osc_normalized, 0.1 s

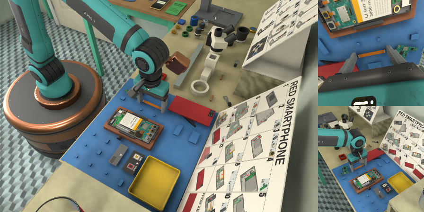R 745 -24 21, 0 0 -100, -100 -6 0, 86. Camera 1005 -427 639, -30 53 -80, 86 52 2

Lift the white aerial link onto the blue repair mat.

[0.003, -0.006, 0.029, 0.000, 0.000, 0.000, -0.73]
